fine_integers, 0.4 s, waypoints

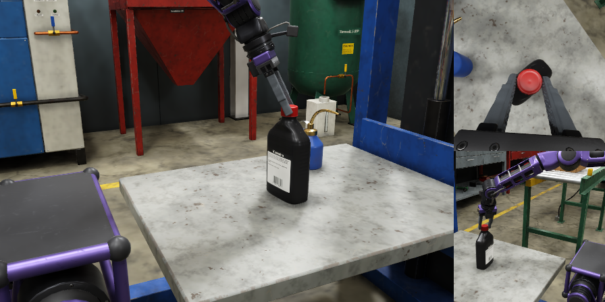R 744 149 222, 36 -28 -89, -62 -78 0, 38. Camera 223 -686 432, 38 87 -31, 92 -40 -1
74412,14925,22230,27490,-9571,6611,3841

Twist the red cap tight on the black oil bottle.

74303,14939,22039,27411,-9898,6595,5641
